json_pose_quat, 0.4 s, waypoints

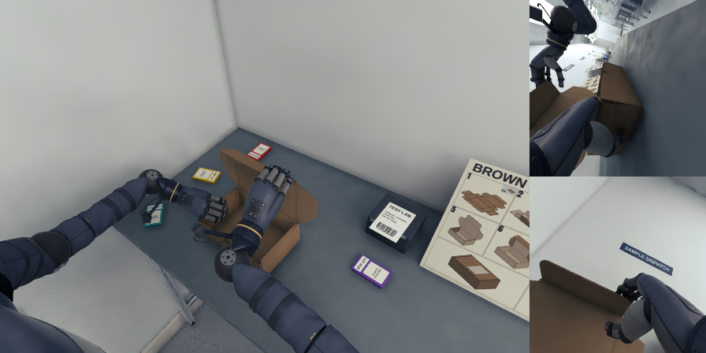R 591 11 1092, 91 7 -41, 42 -9 90, 42, tips 15 16 124, 21 77 125, 4 70 122, -13 78 122, -28 80 110. L 585 213 876, 52 -37 -77, 30 92 -24, 4, tips 14 -40 122, 22 -58 123, 5 -59 124, -12 -61 122, -28 -65 110. Base. Camera 112 -276 1655, 61 39 -69, 47 -88 -9
{"right": {"position": [0.591, 0.011, 1.092], "rotation": [0.343, 0.608, 0.580, 0.420], "gripper": 0.042, "thumb": [0.015, 0.016, 0.124], "index": [0.021, 0.077, 0.125], "middle": [0.004, 0.070, 0.122], "ring": [-0.013, 0.078, 0.122], "little": [-0.028, 0.080, 0.110]}, "left": {"position": [0.585, 0.213, 0.876], "rotation": [0.298, 0.109, 0.935, -0.161], "gripper": 0.004, "thumb": [0.014, -0.040, 0.122], "index": [0.022, -0.058, 0.123], "middle": [0.005, -0.059, 0.124], "ring": [-0.012, -0.061, 0.122], "little": [-0.028, -0.065, 0.110]}, "base": [0.000, 0.000, 0.000]}

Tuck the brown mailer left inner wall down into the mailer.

{"right": {"position": [0.544, 0.009, 1.151], "rotation": [0.324, 0.621, 0.586, 0.408], "gripper": 0.046, "middle": [0.004, 0.077, 0.125]}, "left": {"position": [0.585, 0.211, 0.866], "rotation": [0.305, 0.109, 0.932, -0.165], "gripper": 0.000, "thumb": [0.021, -0.071, 0.105], "index": [0.021, -0.046, 0.118], "middle": [0.005, -0.052, 0.121], "ring": [-0.012, -0.057, 0.120], "little": [-0.028, -0.060, 0.109]}}
